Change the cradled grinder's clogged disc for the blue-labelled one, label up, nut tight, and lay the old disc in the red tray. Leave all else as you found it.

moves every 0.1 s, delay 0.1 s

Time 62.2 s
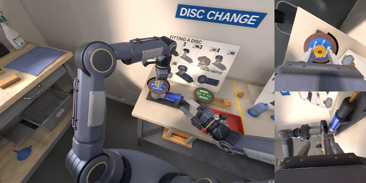C551 R557620329443509581506600492070e604546246 L532625365500600500486500599054e471550318

L499499499500444500500
L499499499500442500500
L499499499500442500500
L499500499500442500500
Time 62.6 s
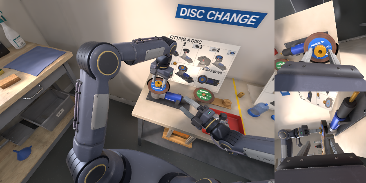C551 R557620329443509581506600492070e604546246 L532625365500600500418500557054e475548314

L499500500500442500500
L499500499500442500500
L499499499500442500500
L499499499500442500500
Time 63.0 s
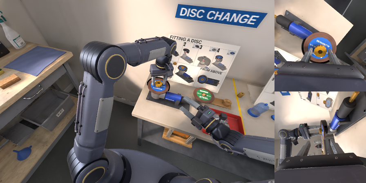C551 R557620329443509581505600492070e604546246 L532625365500600500401500488054e479546310

L499499500501442500500
L499499500501442500500
L499499499500443500500
L499499499500442500500
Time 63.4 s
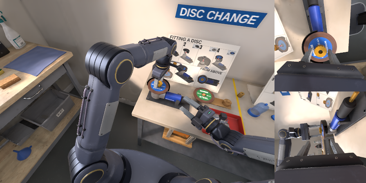C551 R557620329443509581505600492070e604546246 L532625365500600500442500419054e484545306

L499500499500443500500
L499500499500443500500
L499499499500444500500
L499499499501449500500
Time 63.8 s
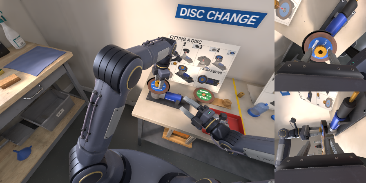C551 R557620329443509581505600492070e604546246 L532625365500600500532500405054e490545302

L499499500501458500478
L499500500500474500500
L499500499500489500500
L498499499500496500500
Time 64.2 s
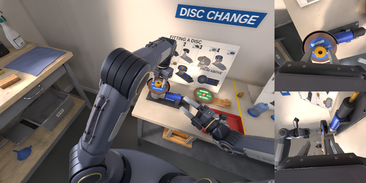C551 R557620329443509581505600492070e604546246 L532625366500600500574500433054e494546300

hold
hold
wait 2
L499499500500518500500
L499499500500536500500
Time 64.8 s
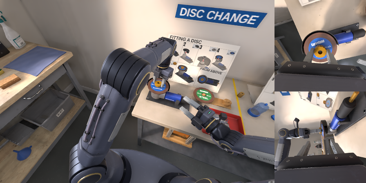C551 R557620329443509581505600492070e604546246 L532625365500600500575500434043e494546299

L499499500500549499500
L498499500500554499500
L498499500500558500500
L498499500500558500500
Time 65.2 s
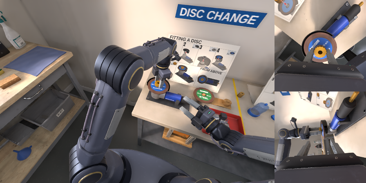C551 R557620329443509581505600492070e604546246 L532625365500600500522500402043e490545302

L498499500500558500500
L498499500500557500500
L498499500500558500500
L498499500500558500500
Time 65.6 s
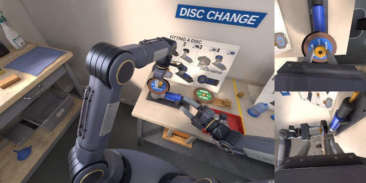C551 R557620329443509581505600492070e604546246 L532625365500600500443500418043e484545306

L498499500500558500500
L499499500500558500500
L499499500500559500500
L499499501500558500500
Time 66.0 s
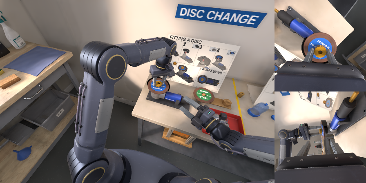C551 R557620329443509581505600492070e604546246 L532626365500600500401500487043e479546310

L499499501500559500500
L499499501500558500500
L499499501500558500500
L499499500500558500500
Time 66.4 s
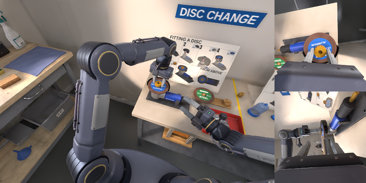C551 R557620329443509581505600492070e604546246 L532626365500600500418500557043e475548314

L499499500501559500500
L499499500501558500500
L499499500500557500500
L499499500500556500500
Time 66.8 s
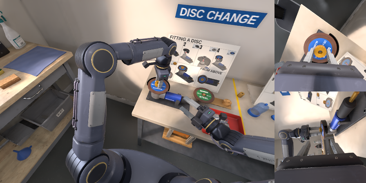C551 R557620329443509581505600492070e604546246 L532626365500600500499500600043e471550318

L499499500500557500500
L499499500500558500500
L499499500500557500500
L499499500500558500500
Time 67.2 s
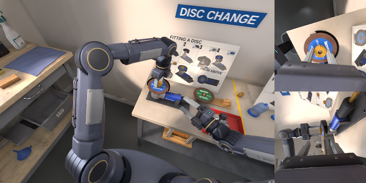C551 R557620329443509581506600492070e604546246 L532626365500600500565500576043e468552322

L499499500500558500500
L499499500500557500500
L499499500500558500500
L499499500500558500500
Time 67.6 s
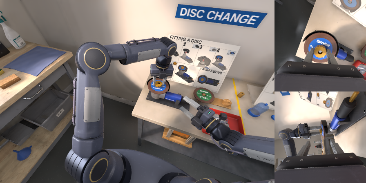C551 R557620329443509581506600492070e604546246 L532626365500600500600500493043e465555325

L499499500500552500500
L499499500500544500511
L498499500500527500500
hold
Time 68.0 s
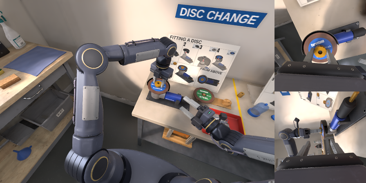C551 R557620329443509581506600492070e604546246 L532626365500600500573500432043e463558328

hold
hold
hold
L500499498500497500500
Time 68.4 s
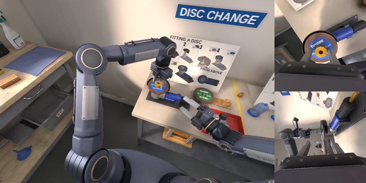C551 R557620329443509581506600492070e604546246 L531626366500600500562500421054e463559328

L500499498500483500500
L500499499500466500500e502498498
L499499500500452500500
L499500499500447500500
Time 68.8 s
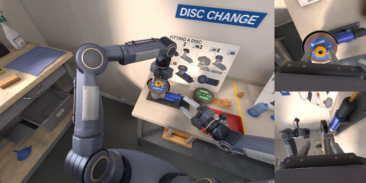C551 R557620329443509581506600492070e604546246 L532626365500600500579500439054e463558328

L499499499500443500500
L499499498500442500500
L500499499501443500500
L500500499501443500500
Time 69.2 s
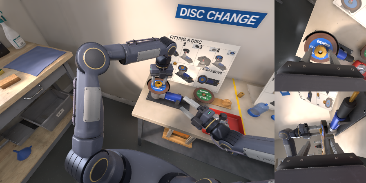C551 R557620329443509581506600492070e604546246 L532626365500600500600500504054e466555324

L499499499500443500500
L499499499500442500500
L499499500500443500500
L499499500500443500500
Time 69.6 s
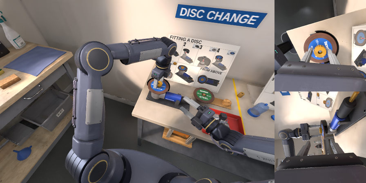C551 R557620329443509581505600492070e604546246 L532626365500600500564500577054e469552321

L499499499500442500500
L499499499500443500500
L499500499500443500500
L499499499501443500500
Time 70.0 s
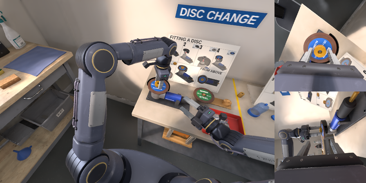C551 R557620329443509581505600492070e604546246 L532626365500600500476500597054e473549317

L499499499501443500500
L499499499500444500500
L499500499500442499500
L499500499500442500500
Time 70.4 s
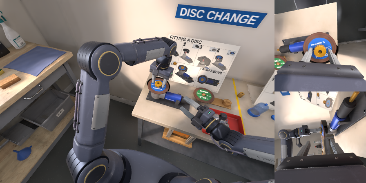C551 R557620329443509581505600492070e604546246 L532626365500600500418499557054e476547313

L499499499500442500500
L500499500500443500500
L499499500501444500500
L499499499501442500500
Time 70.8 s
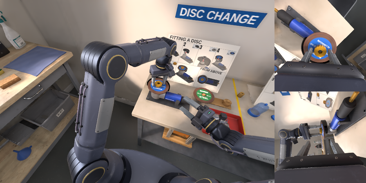C551 R557620329443509581505600492070e604546246 L532626365500600500403500477054e481546309

L499500498500442499500
L499500499500442499500
L499499500500444500500
L499499500500444500500
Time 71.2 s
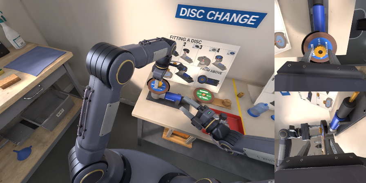C551 R557620329443509581505600492070e604546246 L532626365500600500462500408054e486545305

L499499499500442500500
L499500499500444500500
L499500499500450500500
L499499499500458500478
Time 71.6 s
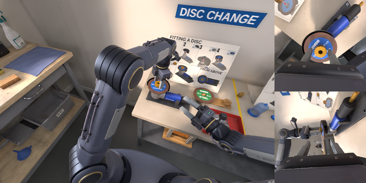C551 R557620329443509581505600492070e604546246 L532626365500600500541500409054e491546302

L499499499500475500500
L499499499501488500500
hold
hold
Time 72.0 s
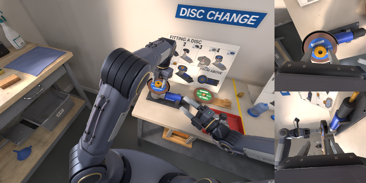C551 R557620329443509581505600492070e604546246 L532626365500600500575500434051e494546299

hold
L499499500500500500500
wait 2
L499499500500517500500
L499499500500536500500
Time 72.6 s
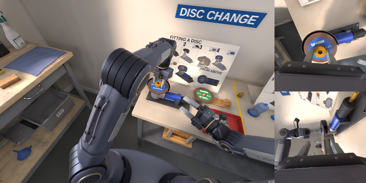C551 R557620329443509581505600492070e604546246 L532626365500600500575500434043e494546299

L499499500500548500500
L499499500500555500500
L499499500500558500500
L498500500500559500500
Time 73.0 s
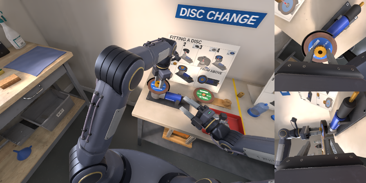C551 R557620329443509581505600492070e604546246 L532626365500600500523500403043e490545302

L498499500500558500500
L499499500500559500500
L499499500500557500500
L499499500500558500500
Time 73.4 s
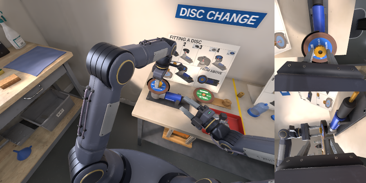C551 R557620329443509581505600492070e604546246 L532626365500600500443500418043e484545306

L499499500500558500500
L499499500500559500500
L499499500500558500500
L499499500500557500500
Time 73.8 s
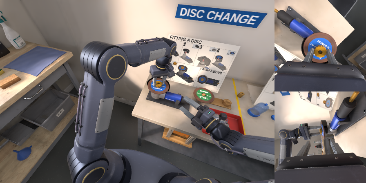C551 R557620329443509581505600492070e604546246 L532626365500600500401500488043e479546310

L499499500500558501500
L499499500500559500500
L499499500500558500500
L499499500501557500500
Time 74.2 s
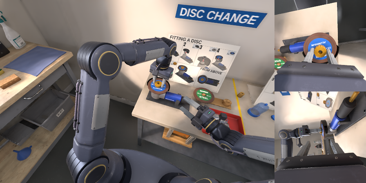C551 R557620329443509581505600492070e604546246 L532626365500600500425500566043e475548314

L499499500500557500500
L499499500500559500500
L499499500500558500500
L499499500500558500500
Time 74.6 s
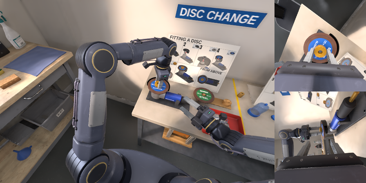C551 R557620329443509581506600492070e604546246 L532626365500600500498500600043e472550318

L499499500500557500500
L499499500500558500500
L499499500500558500500
L499499500500558500500
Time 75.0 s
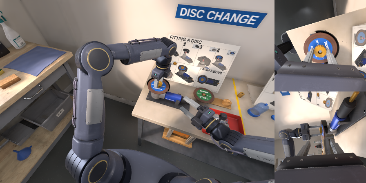C551 R557620329443509581506600492070e604546246 L532626365500600500572500569043e468552322

L499499500500556500500
L499499500500558500500
L499499500500559500500
L499499500500556500500e492511511
